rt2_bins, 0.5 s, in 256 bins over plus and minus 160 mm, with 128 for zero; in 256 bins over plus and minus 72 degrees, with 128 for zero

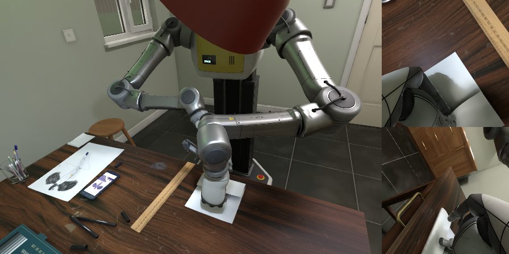R 501 125 59, 49 3 -87, 2 100 5, 73, tips 9 -10 133, 16 112 134, 7 47 80, -11 43 72. L 563 165 14, -70 -7 -71, -71 -7 71, 0, tips 17 -39 136, 18 -53 135, 7 -49 68, -11 -46 60. Camera 995 354 522, -74 -45 -50, -48 87 -9

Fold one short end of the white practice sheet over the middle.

0 139 154 100 128 127 128 76 128 128 128 128 128 128 128 128 128 128 128 128 128 128 128 128 128 128 255 128 127 128 128 128 128 128 128 128 128 128 128
